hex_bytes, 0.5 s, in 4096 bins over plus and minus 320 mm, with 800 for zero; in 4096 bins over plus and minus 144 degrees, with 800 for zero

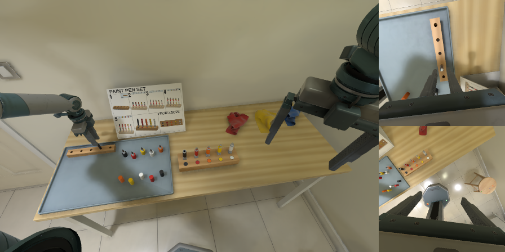R 260 327 216, 0 100 -1, 86 0 -51, 128. L -498 709 527, 1 100 0, -15 1 99, 30. Base. Camera 816, 0 75 67, 100 0 0

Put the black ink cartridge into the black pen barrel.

8008008008008008000007F9800805800800800C46800800800
